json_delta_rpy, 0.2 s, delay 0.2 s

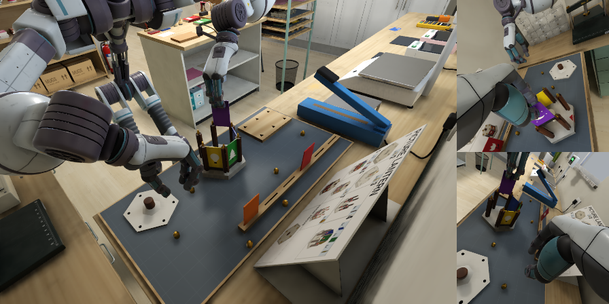R 793 -284 196, 0 0 -100, 16 99 0, 26, tips 21 34 154, 30 81 155, 6 81 154. L 632 0 222, 7 -8 -99, -53 84 -10, 0, tips 22 -46 152, 31 -63 154, 6 -63 154. Base. Camera 1161 -437 610, -57 49 -66, 70 71 -7

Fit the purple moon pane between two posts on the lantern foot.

{"left": {"position": {"x": -0.1, "y": -0.1, "z": -5.1}}}
